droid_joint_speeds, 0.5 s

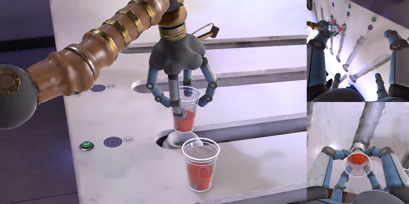R joints 19 68 -63 68 54 -95 155, 882 -101 108, 17 4 -99, -45 -89 -11, 62, tips 0 -40 178, 40 -1 178, 0 42 179, -42 1 178. L joints 59 67 -48 95 92 -101 11, 725 372 344, 26 -56 -79, -88 20 -43, 195, tips 0 110 179, 110 0 179, 0 -110 179, -110 0 179. Torso joints 405. Camera 586 -1106 719, 18 84 -51, 97 -22 -2

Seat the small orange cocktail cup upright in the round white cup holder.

[-0.01, -0.04, -0.01, -0.01, -0.03, 0.03, -0.01, 0.76, 0.000, 0.000, 0.000, 0.000, 0.000, 0.000, 0.000, 0.000, 0.000, 0.000, 0.000, 0.000, 0.00, 0.00, 0.00, 0.00, 0.00, 0.00, 0.00, 0.00, 0.000, 0.000, 0.000, 0.000, 0.000, 0.000, 0.000, 0.000, 0.000, 0.000, 0.000, 0.000, 0.000]
